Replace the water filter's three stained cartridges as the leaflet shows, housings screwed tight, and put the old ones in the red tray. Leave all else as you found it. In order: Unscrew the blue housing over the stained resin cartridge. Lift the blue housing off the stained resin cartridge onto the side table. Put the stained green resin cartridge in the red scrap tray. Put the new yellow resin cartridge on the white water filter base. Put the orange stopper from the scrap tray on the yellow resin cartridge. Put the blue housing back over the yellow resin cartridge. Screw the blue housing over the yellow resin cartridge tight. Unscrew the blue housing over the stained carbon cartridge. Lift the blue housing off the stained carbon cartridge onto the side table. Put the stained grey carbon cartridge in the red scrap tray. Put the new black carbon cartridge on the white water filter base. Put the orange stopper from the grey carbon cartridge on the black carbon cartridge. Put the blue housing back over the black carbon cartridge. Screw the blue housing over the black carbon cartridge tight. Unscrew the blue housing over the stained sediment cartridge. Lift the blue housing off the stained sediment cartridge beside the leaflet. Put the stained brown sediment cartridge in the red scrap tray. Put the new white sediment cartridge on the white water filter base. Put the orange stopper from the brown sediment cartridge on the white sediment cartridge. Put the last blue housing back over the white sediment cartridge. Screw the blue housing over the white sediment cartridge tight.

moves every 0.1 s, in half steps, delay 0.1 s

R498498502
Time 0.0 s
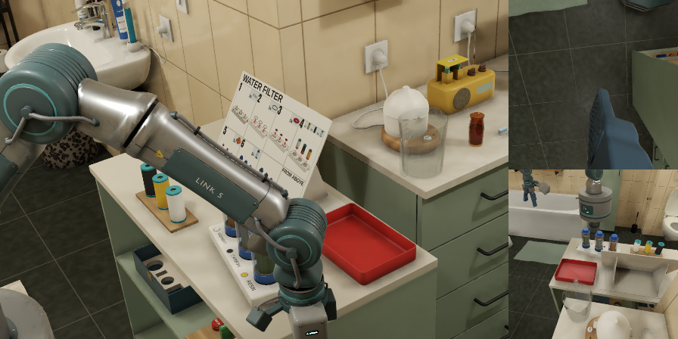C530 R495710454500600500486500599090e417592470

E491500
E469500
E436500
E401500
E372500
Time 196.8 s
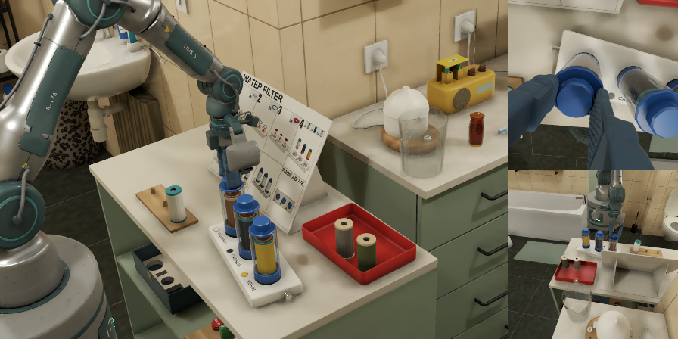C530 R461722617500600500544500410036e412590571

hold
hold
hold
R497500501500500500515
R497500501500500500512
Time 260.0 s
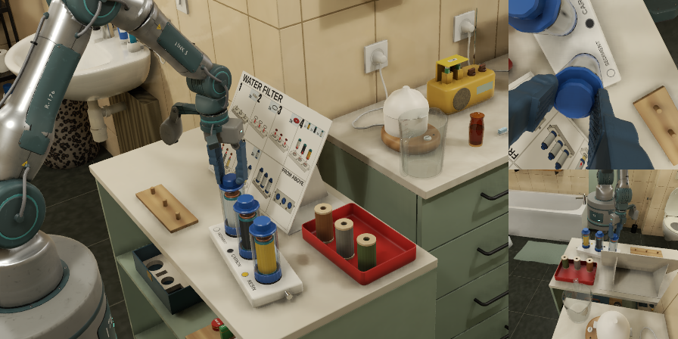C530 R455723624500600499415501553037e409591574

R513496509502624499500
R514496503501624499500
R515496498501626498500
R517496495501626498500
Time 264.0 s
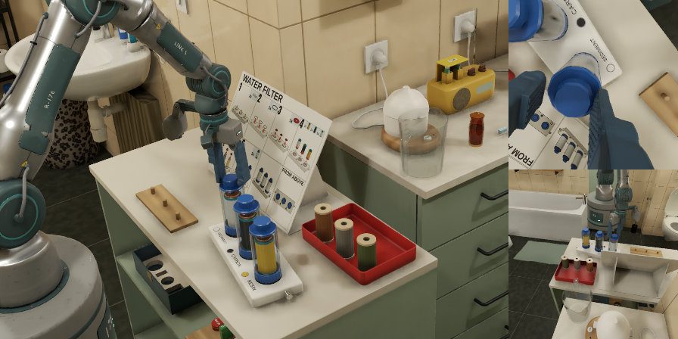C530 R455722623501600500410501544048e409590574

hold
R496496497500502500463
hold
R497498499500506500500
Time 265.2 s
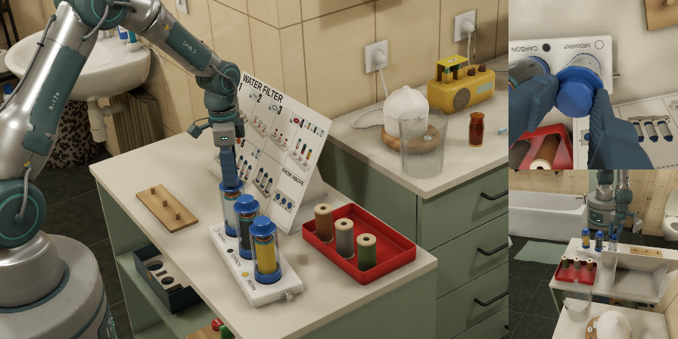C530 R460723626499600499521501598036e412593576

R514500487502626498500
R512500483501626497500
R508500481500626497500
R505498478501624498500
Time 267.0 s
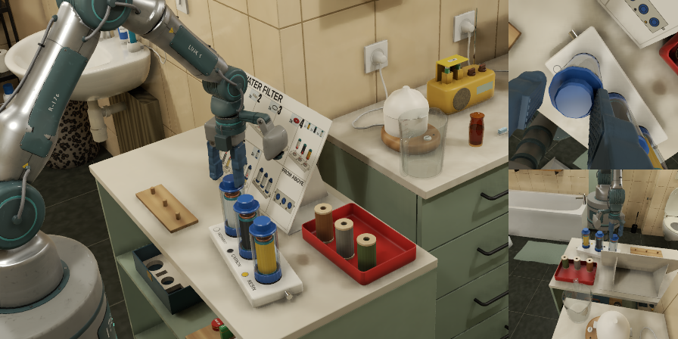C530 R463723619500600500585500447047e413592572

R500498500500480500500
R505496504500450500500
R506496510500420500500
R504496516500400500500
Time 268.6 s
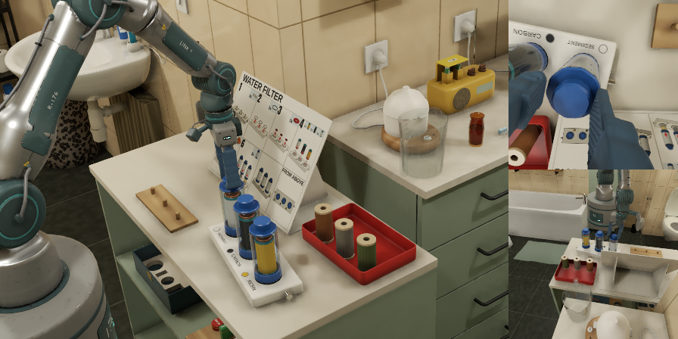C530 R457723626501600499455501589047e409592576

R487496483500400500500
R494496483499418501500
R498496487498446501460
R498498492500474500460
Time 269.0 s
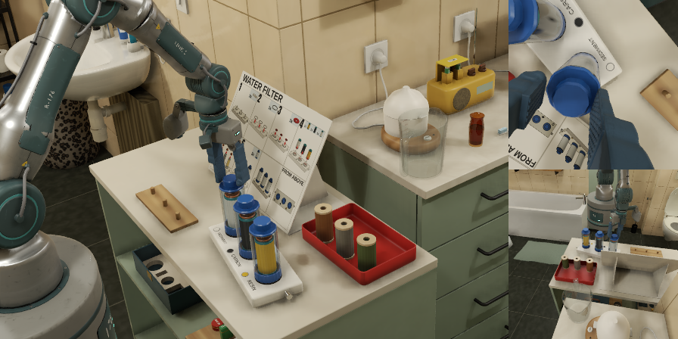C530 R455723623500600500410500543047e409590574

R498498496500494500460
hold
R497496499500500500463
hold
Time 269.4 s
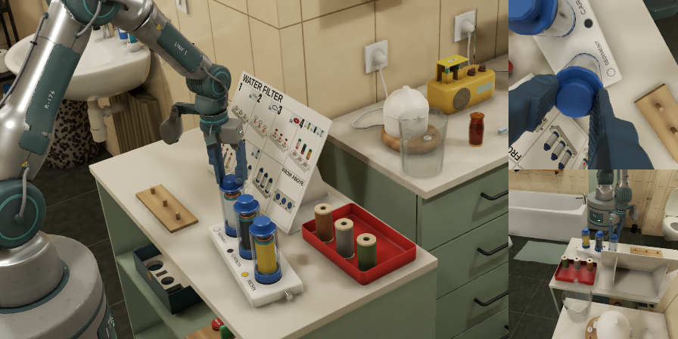C530 R455723623501600500407501538036e409590574

R498498501500518500500
R500498506501552502500
R504500509501584502500
R508500509503604501500
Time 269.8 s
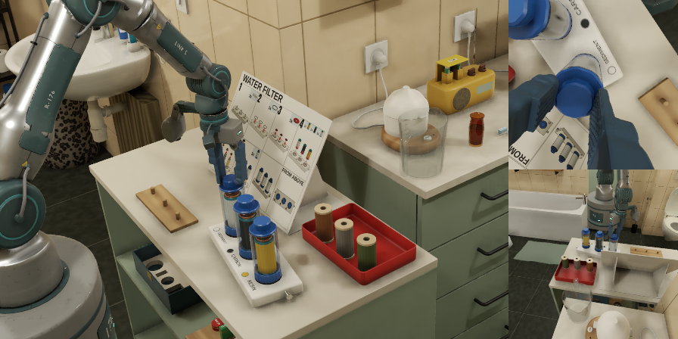C530 R455723624501600499419501558036e409591575

R512500508503612500500
R513500506503614500500
R515500501503616499500
R515500498502616499500
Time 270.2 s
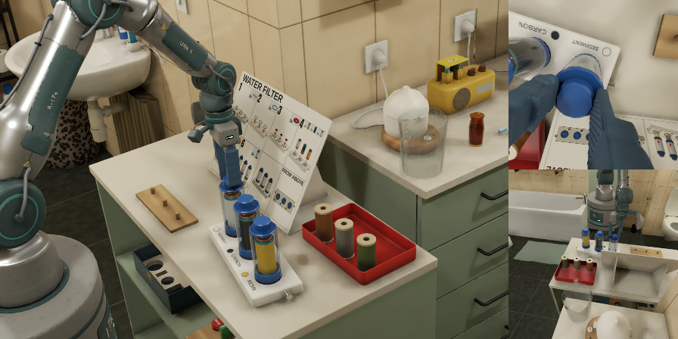C530 R458723626500600499483501599036e411593576

R515500493502616500500
R515500490502616500500
R514500485502618499500
R510500482501616497500
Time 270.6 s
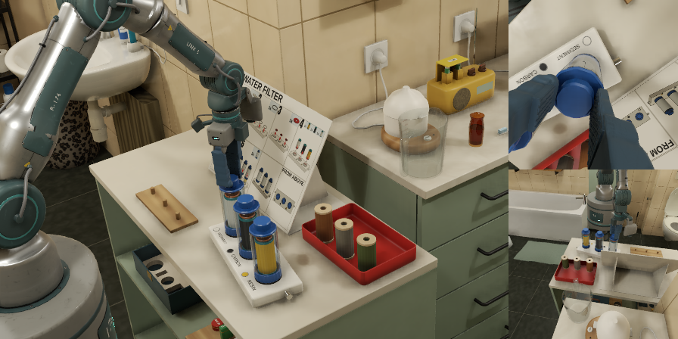C530 R462723625499600499560501580036e413594575

R506500480500616497500
R503500478500616497500
R501500478499606497500
R498500481500586498500
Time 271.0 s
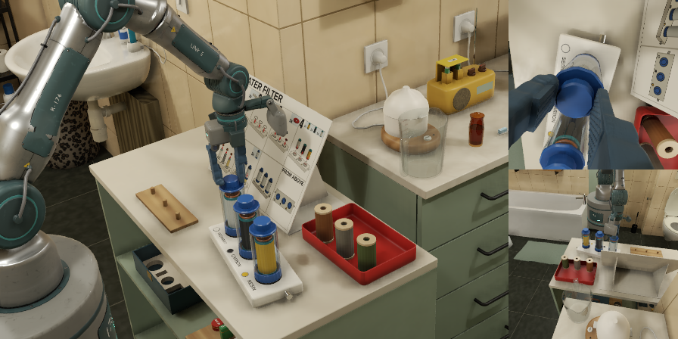C530 R464723622499600500599501511036e414593573

R496502486498558500500
R495504490498530500500
R495504495498512498500
R497504495
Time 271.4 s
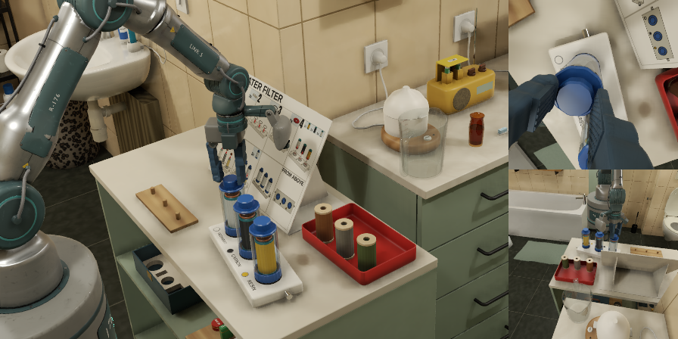C530 R464722620499600501598501478036e414592572

hold
hold
R497504495498504500518
hold
hold
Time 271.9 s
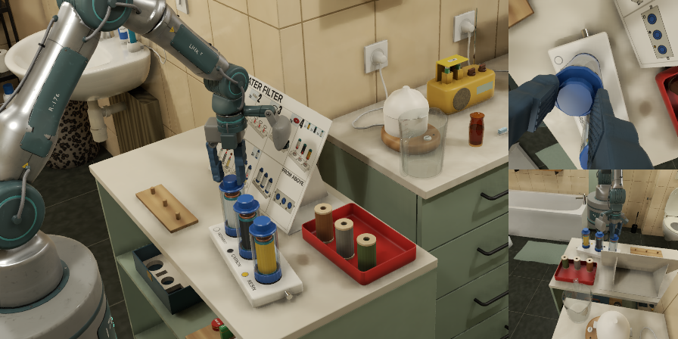C530 R464723620499600500597501477048e414593573

hold
hold
hold
R501474498500500500536
R503446495
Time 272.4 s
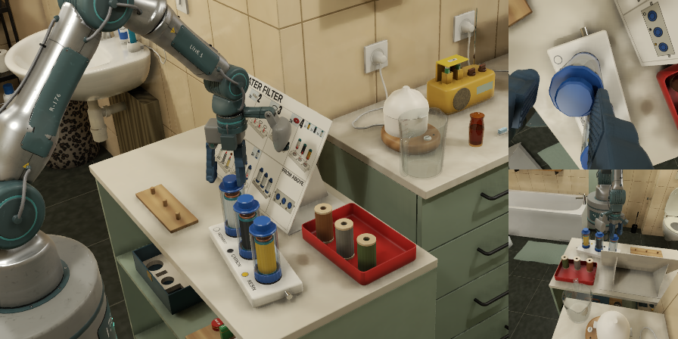C530 R464723620499600500597501476054e413592572

R493416489
R479404480
R472398476
R469400473
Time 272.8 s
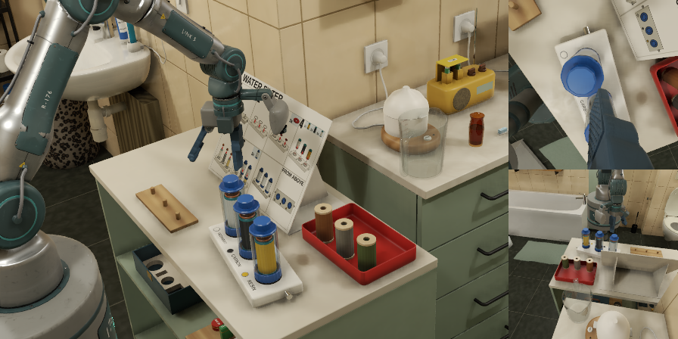C530 R462706618500600500597500476090e405583564

R472416476
R477436481
R487466489
hold
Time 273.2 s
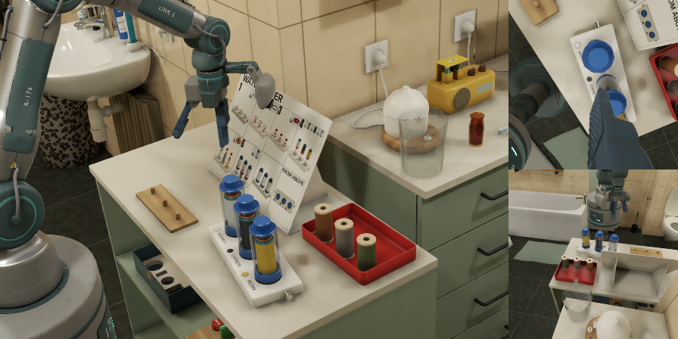C530 R457691613500600500597500476090e398577558

hold
hold
R497496497
hold
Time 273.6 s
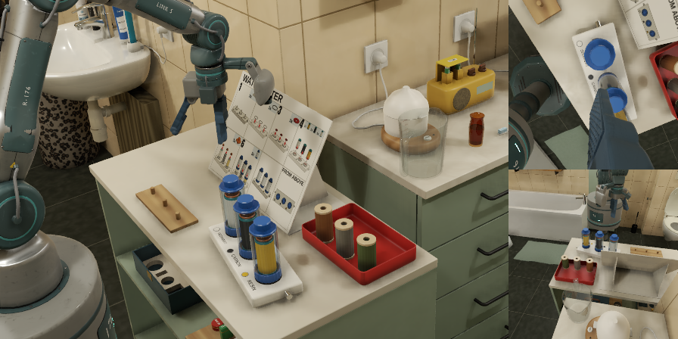C530 R457691613499600500597501476090e398577558

hold
hold
hold
hold
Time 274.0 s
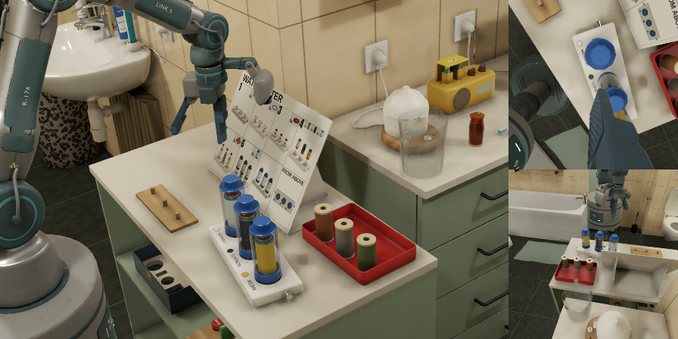C530 R457691613499600500597501476090e398577558

hold
hold
hold
hold
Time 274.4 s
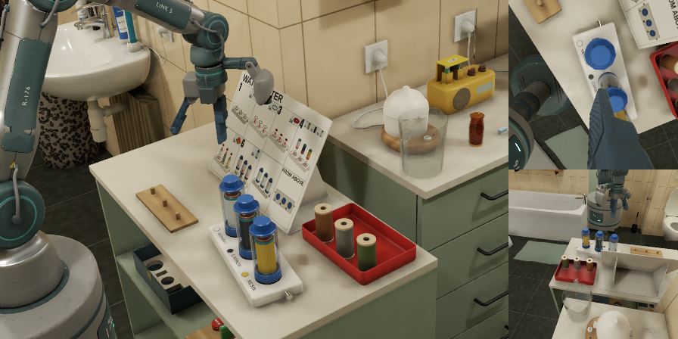C530 R457691613499600500597501476090e398577558

done
